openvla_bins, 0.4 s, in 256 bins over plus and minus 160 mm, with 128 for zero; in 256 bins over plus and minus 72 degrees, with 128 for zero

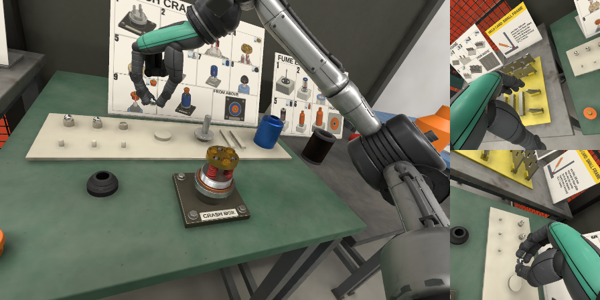R -127 -93 379, -28 81 52, -96 -28 -7, 7, tips 14 34 124, 24 56 125, 6 54 125, -10 41 61, -21 40 55. L -235 -111 17, -27 81 51, 61 56 -56, 96, tips 15 12 123, 21 -106 124, 4 -106 125, -13 -107 122, -28 -104 102. Base. Head -42 14. Camera 267, 27 -81 -51

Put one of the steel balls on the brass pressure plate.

169 138 104 128 128 128 0 128 129 128 128 128 128 128 128 128 128 128 128 128 128 127 128 128 128 128 128 128 255 128 128 128 128 128 128 128 128 128 128 128 128 128 128 128 128 128 128 128 128
